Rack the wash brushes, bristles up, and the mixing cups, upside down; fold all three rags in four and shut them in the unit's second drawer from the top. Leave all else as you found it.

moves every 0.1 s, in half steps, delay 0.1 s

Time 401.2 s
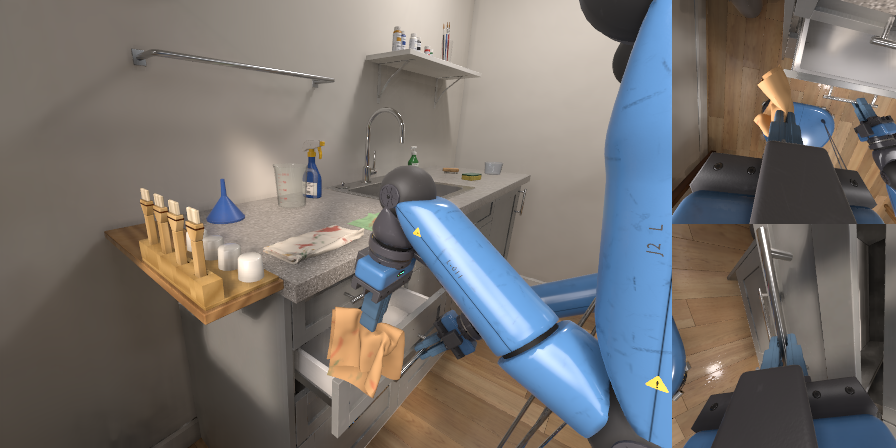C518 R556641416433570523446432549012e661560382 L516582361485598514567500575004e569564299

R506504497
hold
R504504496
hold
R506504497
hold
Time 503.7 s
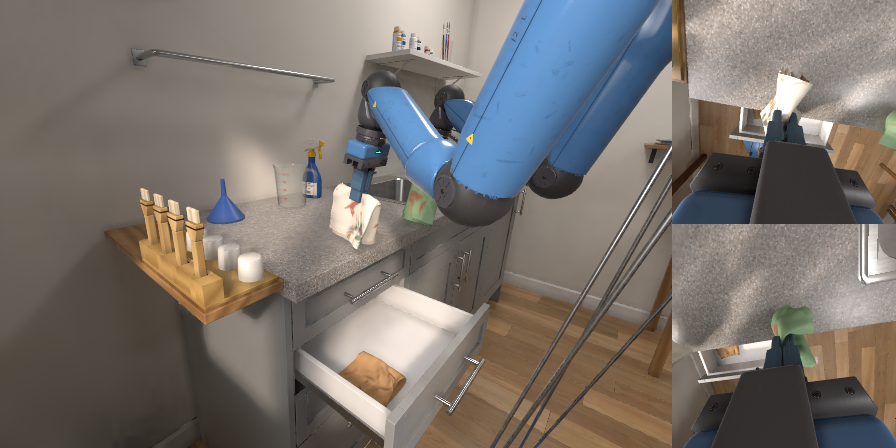C518 R566544478480597517567501574006e617528412 L517545425484598515567500575009e547523348

R554500482 L565500485503500503500
R556500480501500501500 L563502485
R554504479 L564506489
R553508480 L564510495
R553514489500500497500 L561516500499500499500
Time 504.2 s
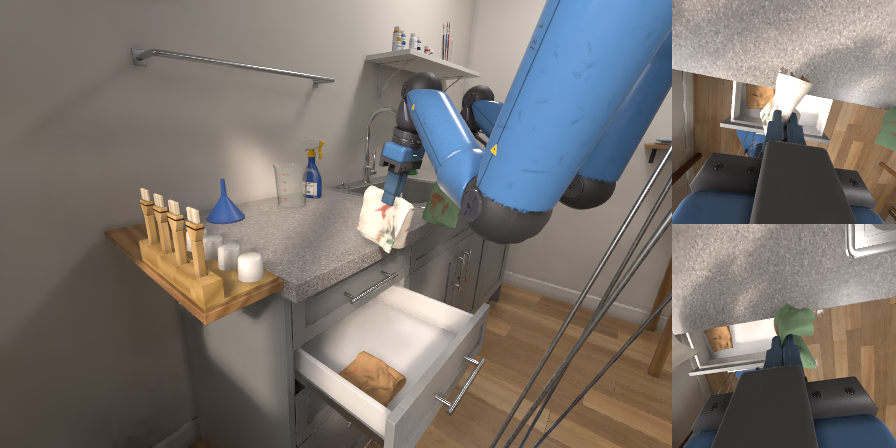C518 R580545474479596518567501575006e624530404 L533546422482597516567500575009e553526343

R551520496499500496500 L561522506496500496500
R551526498494500494500 L562526510493500493500
R550530500493500493500 L558528511493502493500
R540526501 L544524508494502494500
R527518499497500497500 L531516504496500496500
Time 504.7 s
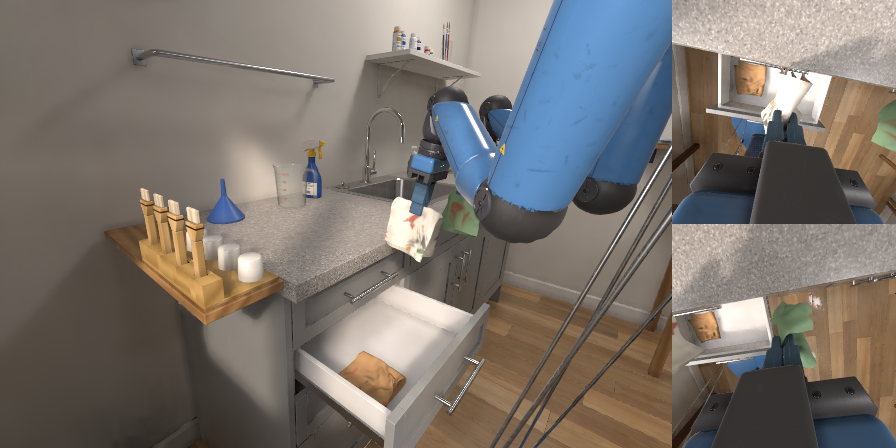C518 R594552473483597515567501575006e629531398 L549553424487598512567500574009e558526344

R511508497 L516506502
hold
R500500500
hold
hold
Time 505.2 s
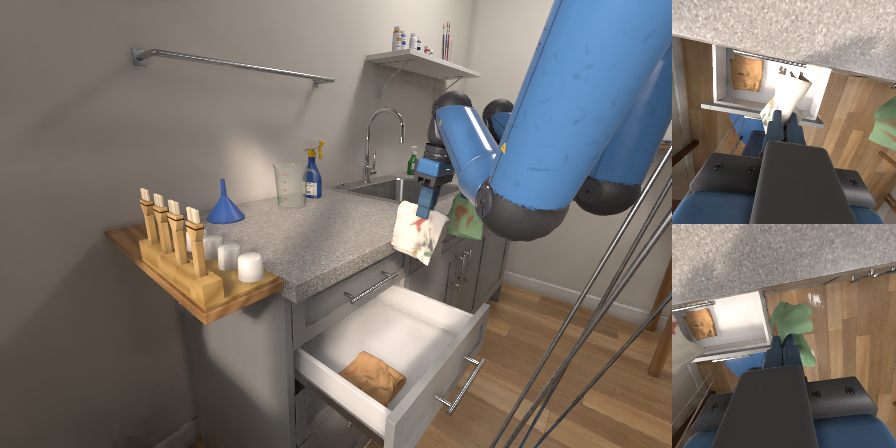C518 R596553473483598514567501575006e629531397 L552554425488599510567500574009e559525345

hold
hold
hold
hold
hold
